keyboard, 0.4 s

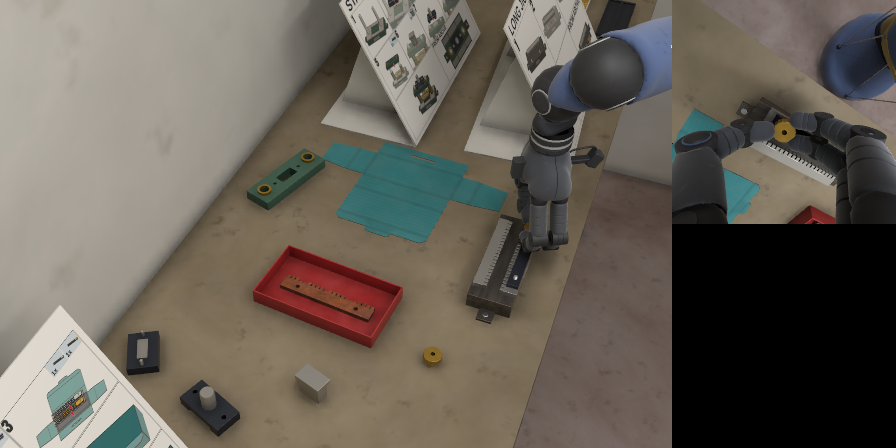R 296 942 958, 0 100 -1, 10 -1 -100, 15, tips 0 -22 158, 15 16 160, -15 16 160. Base. Camera 987, -1 69 72, 100 1 0

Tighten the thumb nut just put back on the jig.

> f1 s1 e31 x15
